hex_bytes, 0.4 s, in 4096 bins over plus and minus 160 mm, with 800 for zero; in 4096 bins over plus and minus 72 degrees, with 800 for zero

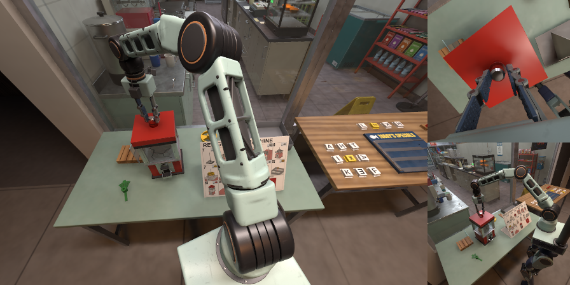R -271 463 549, 0 100 0, 99 0 -12, 36. Base. Camera 823, 0 75 66, 100 0 0

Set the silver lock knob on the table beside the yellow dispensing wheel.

80380780A8037FFDA3BDF800800800
